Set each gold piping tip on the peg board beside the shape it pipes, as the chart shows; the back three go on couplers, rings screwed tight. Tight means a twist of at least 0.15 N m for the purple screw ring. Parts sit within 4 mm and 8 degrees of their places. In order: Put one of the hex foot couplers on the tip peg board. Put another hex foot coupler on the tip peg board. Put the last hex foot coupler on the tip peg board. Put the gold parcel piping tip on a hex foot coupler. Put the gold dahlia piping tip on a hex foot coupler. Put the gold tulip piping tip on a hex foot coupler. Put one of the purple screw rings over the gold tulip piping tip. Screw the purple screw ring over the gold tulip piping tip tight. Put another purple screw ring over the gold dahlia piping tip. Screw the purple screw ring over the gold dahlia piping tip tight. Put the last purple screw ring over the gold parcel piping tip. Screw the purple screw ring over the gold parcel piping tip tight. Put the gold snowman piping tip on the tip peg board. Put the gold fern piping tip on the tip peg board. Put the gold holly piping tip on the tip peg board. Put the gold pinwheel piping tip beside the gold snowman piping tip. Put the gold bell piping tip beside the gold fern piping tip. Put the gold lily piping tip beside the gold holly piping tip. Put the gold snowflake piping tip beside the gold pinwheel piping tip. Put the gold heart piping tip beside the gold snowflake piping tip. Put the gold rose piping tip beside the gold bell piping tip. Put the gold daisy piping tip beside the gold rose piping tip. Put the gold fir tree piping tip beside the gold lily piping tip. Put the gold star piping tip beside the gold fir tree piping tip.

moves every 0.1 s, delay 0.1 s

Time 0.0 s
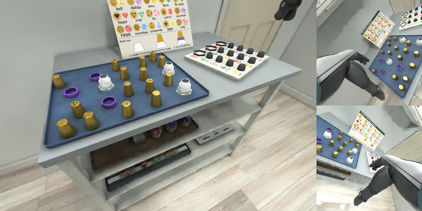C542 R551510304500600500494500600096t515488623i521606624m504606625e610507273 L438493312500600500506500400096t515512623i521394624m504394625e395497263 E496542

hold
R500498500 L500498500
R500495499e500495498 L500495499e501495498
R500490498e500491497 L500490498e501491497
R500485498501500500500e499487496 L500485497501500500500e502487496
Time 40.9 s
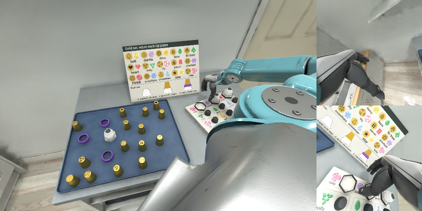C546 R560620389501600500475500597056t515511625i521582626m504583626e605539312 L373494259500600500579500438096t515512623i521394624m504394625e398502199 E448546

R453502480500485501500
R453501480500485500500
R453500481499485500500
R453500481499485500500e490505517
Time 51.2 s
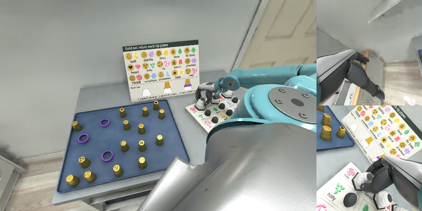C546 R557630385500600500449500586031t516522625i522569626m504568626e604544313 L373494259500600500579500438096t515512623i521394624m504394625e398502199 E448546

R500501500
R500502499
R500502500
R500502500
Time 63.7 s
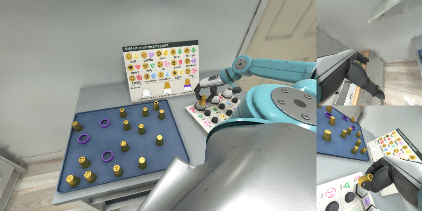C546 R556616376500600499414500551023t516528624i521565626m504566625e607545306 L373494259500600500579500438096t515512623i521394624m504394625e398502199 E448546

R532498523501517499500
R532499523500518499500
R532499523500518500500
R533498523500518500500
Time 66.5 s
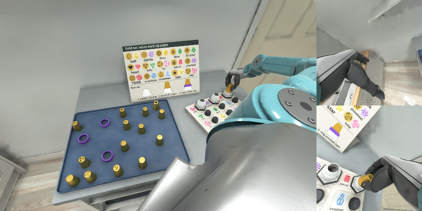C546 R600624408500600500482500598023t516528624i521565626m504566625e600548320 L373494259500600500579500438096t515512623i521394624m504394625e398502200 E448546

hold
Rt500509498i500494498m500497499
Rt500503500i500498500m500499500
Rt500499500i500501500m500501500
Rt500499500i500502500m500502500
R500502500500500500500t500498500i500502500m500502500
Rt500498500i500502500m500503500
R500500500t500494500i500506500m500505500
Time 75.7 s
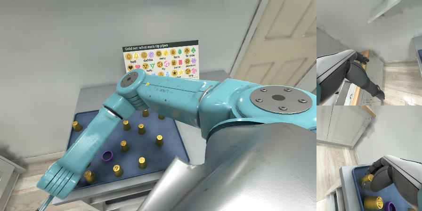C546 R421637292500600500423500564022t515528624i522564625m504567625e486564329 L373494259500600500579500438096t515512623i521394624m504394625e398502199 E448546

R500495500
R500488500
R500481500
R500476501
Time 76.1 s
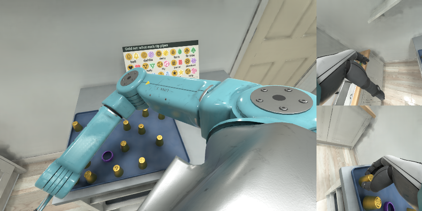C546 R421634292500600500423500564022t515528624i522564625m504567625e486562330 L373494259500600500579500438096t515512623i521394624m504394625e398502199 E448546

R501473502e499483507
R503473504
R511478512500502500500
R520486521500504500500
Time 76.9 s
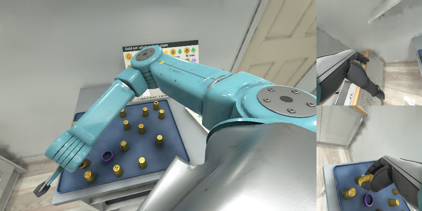C546 R432620304500600500427500569022t515528624i522564625m504567625e497553341 L373494259500600500579500438096t515512623i521394624m504394625e398502199 E448546

R537501537500506500500
R538501536500506499500
R539501535500506499500e547493514
R538499535500506500500
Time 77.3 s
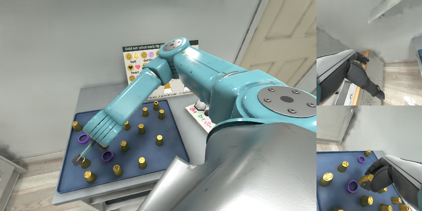C546 R448620320500600500434500575022t515528624i522564625m504567625e516552350 L373494259500600500579500438096t515512623i521394624m504394625e398502199 E448546

R538498535500507500500
R539498535500507499500
R539498535500506499500e552490499
R539498534500506500500
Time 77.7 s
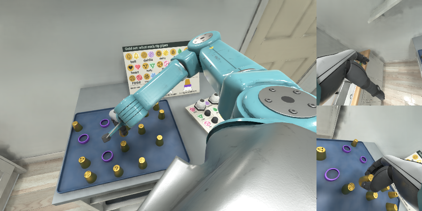C546 R465619335500600500441500581022t515528624i522564625m504567625e539548354 L373494259500600500579500438096t515512623i521394624m504394625e398502199 E448546

R540498533500506500500
R542498531500506500500
R542497529500507500500
R543498528500507499500
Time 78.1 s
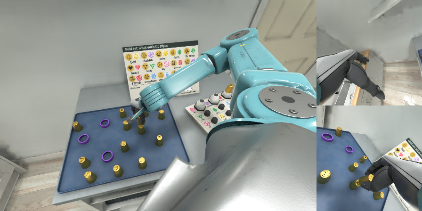C546 R482619349500600500448500586022t515528624i522563625m504567625e561545350 L373495259500600500579500438096t515512623i521394624m504394625e398503199 E448546

R543499527500506499500
R544499527501506500500
R545498526501507500500e540496472
R545498526500507500500t502512497i499493498
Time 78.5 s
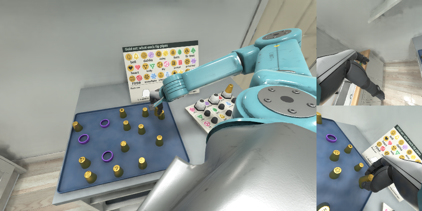C546 R501618361500600500457500590022t515528624i522563625m504567625e580542340 L373495259500600500579500438096t515512623i521394624m504394625e398503199 E448546

R545498526500506500500
R546498526500506500500e529496471
R547499524500506500500
R547499524500506500500
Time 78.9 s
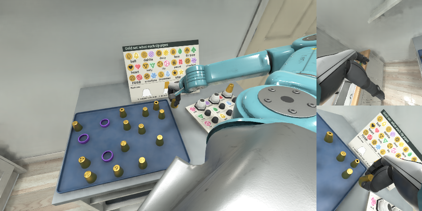C546 R523616373500600500467500594021t516528624i522563625m504566625e596540325 L373494259500600500579500438096t515512623i521394624m504394625e398502199 E448546

R548498524500506499500
R548497523500507500500
R549498521501507500500e512495481
R549500520501506500500
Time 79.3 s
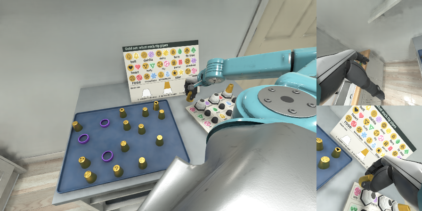C546 R541616382500600499474501597021t516528624i521563625m504566625e601537318 L373494259500600500579500438096t515512623i521394624m504394625e398502199 E448546

R549500520500506500500
R549499520500506499500
R545499518500506499500e502495495
R540501515500505500500
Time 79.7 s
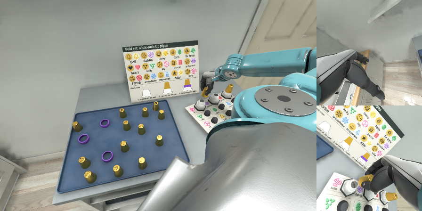C546 R564616391500600500484500599021t516528624i521563625m504566625e604534313 L373494259500600500579500438096t515512623i521394624m504394625e398502199 E448546

R532504512501504500500
R524507510501504500500
R515510506
R508511503
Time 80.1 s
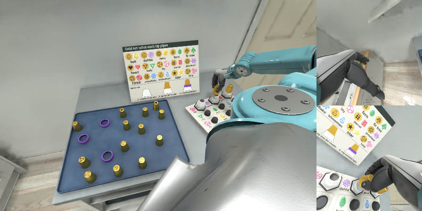C546 R576617396500600500490500599021t516528624i521563625m504566625e604533313 L373494259500600500579500438096t515512623i521394624m504394625e398502199 E448546

R503510501
R499509500
R499508499
R499507500
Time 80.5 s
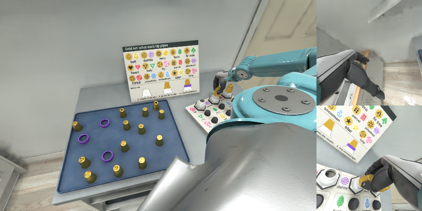C546 R578621397500600500490500600021t516528624i521563625m504566625e603534315 L373494259500600500579500438096t515512623i521394624m504394625e398502199 E448546

R500504500
hold
hold
R500501500499500500500
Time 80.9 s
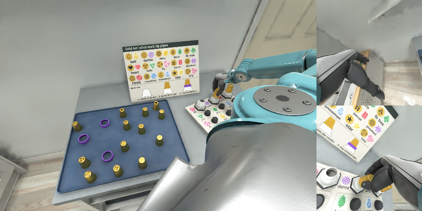C546 R578623397500600500490500600021t516528624i521563625m504566625e602535316 L373494259500600500579500438096t515512623i521394624m504394625e398502199 E448546

R499502500
R499503500
R499504500
R500504500
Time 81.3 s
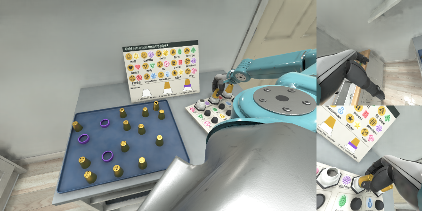C546 R578625397500600500490500600021t516528624i521563625m504566625e602536317 L373494259500600500579500438096t515512623i521394624m504394625e398502199 E448546

hold
R501501500
hold
hold
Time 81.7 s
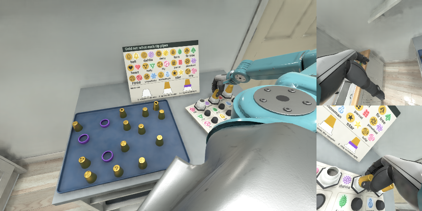C546 R578625397500600500490500600021t516528624i521563625m504566625e602536317 L373494259500600500579500438096t515512623i521394624m504394625e398502199 E448546

hold
Rt500506499i500497499m500497499
Rt499500500i500500501m500499500
Rt500499500i500501500m500501500
Rt500499500i500502500m500502500
Rt500498500i500502500m500503500
Rt500498500i500503500m500503500
Rt500492500i500510500m500508500
Rt500489500i500513500m500511500
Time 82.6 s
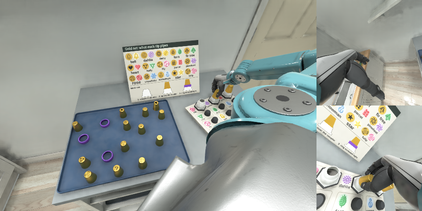C546 R578625397500600500490500600027t515525625i522566626m504569625e602536317 L373494259500600500579500438096t515512623i521394624m504394625e398502199 E448546

Rm500508500
Ri499506500
hold
hold
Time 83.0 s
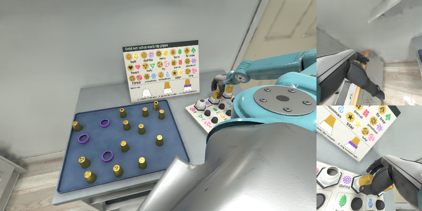C546 R578625397500600500490500600049t515515625i521579626m504579625e602536317 L373494259500600500579500438096t515512623i521394624m504394625e398502199 E448546

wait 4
R500495499
R500488499
R500481499
R497478498e505494490
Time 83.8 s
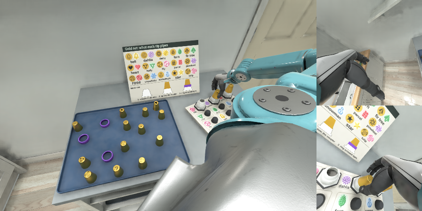C546 R578623396500600500490500600049t515515625i521579626m504579625e602535316 L373494259500600500579500438096t515512623i521394624m504394625e398502199 E448546

R490481494500497500500
R480486489500493500500
R469493483500489500500
R461498479500487500500
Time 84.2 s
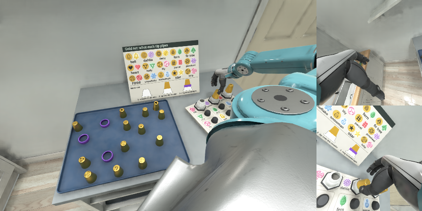C546 R573615394500600500486500599049t515515625i521579626m504579625e604532312 L373494259500600500579500438096t515512623i521394624m504394625e398502199 E448546

R457500476500486500500
R454501476500485500500e500504501
R454502476499484501500
R455502476499484501500
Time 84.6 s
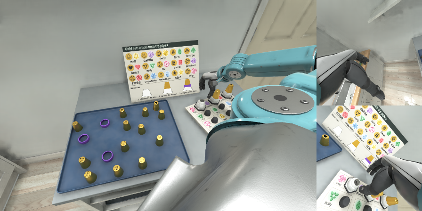C546 R556614384501600501466500594049t515515625i521579626m504579625e605532311 L373494259500600500579500438096t515512623i521394624m504394625e398502199 E448546

R456502475500485500500
R456503474500485500500
R456504474500485500500e493508514
R456504473499484500500
